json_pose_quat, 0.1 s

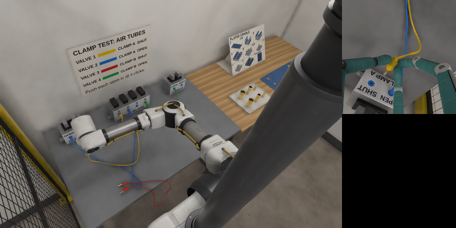R 603 109 960, 30 1 -95, -5 100 0, 6, tips 0 -20 198, 3 1 199, -5 1 200. Base. Camera -45 169 1955, 47 -42 -78, -59 -81 8
{"arm": {"position": [0.603, 0.109, 0.960], "rotation": [0.151, -0.023, 0.988, 0.003], "gripper": 0.006, "thumb": [0.000, -0.020, 0.198], "index": [0.003, 0.001, 0.199], "middle": [-0.005, 0.001, 0.200]}, "base": [0.000, 0.000, 0.000]}

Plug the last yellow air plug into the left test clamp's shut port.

{"arm": {"position": [0.605, 0.106, 0.960], "rotation": [0.150, -0.023, 0.988, 0.001], "gripper": 0.013, "thumb": [0.000, -0.011, 0.195], "index": [-0.012, -0.007, 0.192], "middle": [0.012, -0.007, 0.192]}, "base": [0.000, -0.001, 0.000]}
